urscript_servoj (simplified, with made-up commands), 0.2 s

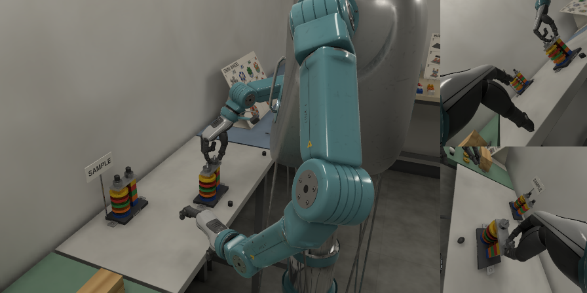R joints 15 31 -55 109 18 -55 18, 347 -73 128, 0 0 -100, 75 66 0, 12, tips 11 27 125, 18 63 126, 6 45 70. L joints -20 48 -40 86 35 37 -5, 274 250 82, 55 -33 -77, -66 40 -64, 96, tips 15 12 123, 21 -106 124, 4 -106 125. Torso joints 503. Base. Camera -36 970 710, 30 -85 -44, -94 -33 0
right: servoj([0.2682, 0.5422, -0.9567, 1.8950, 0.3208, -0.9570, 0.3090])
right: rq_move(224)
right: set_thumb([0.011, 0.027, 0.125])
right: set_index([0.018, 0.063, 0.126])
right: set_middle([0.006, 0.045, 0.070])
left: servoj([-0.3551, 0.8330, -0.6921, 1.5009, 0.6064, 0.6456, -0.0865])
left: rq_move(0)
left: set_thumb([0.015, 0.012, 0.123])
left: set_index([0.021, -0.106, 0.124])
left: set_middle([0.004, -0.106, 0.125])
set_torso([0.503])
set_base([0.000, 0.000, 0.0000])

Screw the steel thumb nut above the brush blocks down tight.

right: servoj([0.2678, 0.5422, -0.9563, 1.8961, 0.3199, -0.9582, 0.3100])
right: rq_move(255)
right: set_thumb([0.018, 0.031, 0.124])
right: set_index([0.016, 0.060, 0.125])
right: set_middle([0.006, 0.045, 0.069])
